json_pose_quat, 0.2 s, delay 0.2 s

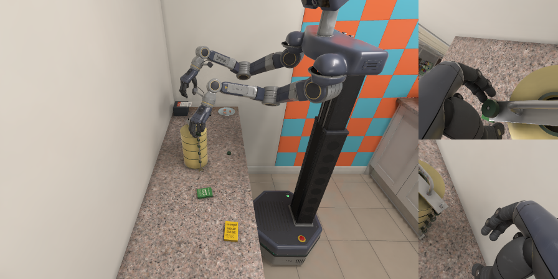R 639 -169 344, 0 0 -100, 77 64 0, 42, tips 15 19 125, 24 75 125, 6 75 125, -10 40 66, -21 39 60. L 576 99 258, 0 0 -100, -60 -80 1, 38, tips 15 -20 124, 24 -73 125, 6 -73 125, -10 -40 66, -21 -39 59. Base. Camera 474 1012 872, 4 -81 -58, -100 -3 -3
{"right": {"position": [0.639, -0.169, 0.344], "rotation": [0.002, 0.422, 0.907, 0.000], "gripper": 0.042, "thumb": [0.015, 0.019, 0.125], "index": [0.024, 0.075, 0.125], "middle": [0.006, 0.075, 0.125], "ring": [-0.010, 0.040, 0.066], "little": [-0.021, 0.039, 0.060]}, "left": {"position": [0.576, 0.099, 0.258], "rotation": [0.002, 0.948, -0.318, -0.001], "gripper": 0.038, "thumb": [0.015, -0.020, 0.124], "index": [0.024, -0.073, 0.125], "middle": [0.006, -0.073, 0.125], "ring": [-0.010, -0.040, 0.066], "little": [-0.021, -0.039, 0.059]}, "base": [0.000, 0.000, 0.000]}

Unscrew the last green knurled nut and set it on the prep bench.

{"right": {"little": [-0.021, 0.039, 0.059]}, "left": {"position": [0.576, 0.100, 0.258], "rotation": [0.001, 0.824, -0.567, 0.002], "middle": [0.006, -0.074, 0.125], "ring": [-0.010, -0.041, 0.065]}}
